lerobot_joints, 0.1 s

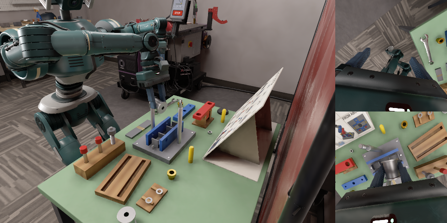R joints 107 15 -101 88 -89 83 -97, 515 -30 186, 25 -7 -96, -19 -98 2, 38. L joints 95 116 -79 136 -80 102 -114, 211 430 181, 0 0 -100, 71 -71 0, 110. Torso joints 352. Base. Camera 897 -572 522, -47 74 -49, 84 54 1
{"right_j1.pos": 106.9, "right_j2.pos": 15.0, "right_j3.pos": -101.2, "right_j4.pos": 87.8, "right_j5.pos": -88.8, "right_j6.pos": 83.4, "right_j7.pos": -97.2, "right_grip.pos": 34, "left_j1.pos": 95.2, "left_j2.pos": 116.4, "left_j3.pos": -78.6, "left_j4.pos": 136.3, "left_j5.pos": -79.8, "left_j6.pos": 102.5, "left_j7.pos": -114.1, "left_grip.pos": 100, "t1.pos": 352.1, "forward.pos": 0.0, "left.pos": 0.0, "turn_left.pos": 0.0}

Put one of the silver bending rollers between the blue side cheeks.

{"right_j1.pos": 107.3, "right_j2.pos": 8.0, "right_j3.pos": -102.4, "right_j4.pos": 82.7, "right_j5.pos": -90.9, "right_j6.pos": 84.9, "right_j7.pos": -101.0, "right_grip.pos": 0, "left_j1.pos": 95.2, "left_j2.pos": 116.5, "left_j3.pos": -78.7, "left_j4.pos": 136.3, "left_j5.pos": -79.8, "left_j6.pos": 102.4, "left_j7.pos": -114.2, "left_grip.pos": 100, "t1.pos": 352.2, "forward.pos": -0.1, "left.pos": 0.0, "turn_left.pos": 0.0}
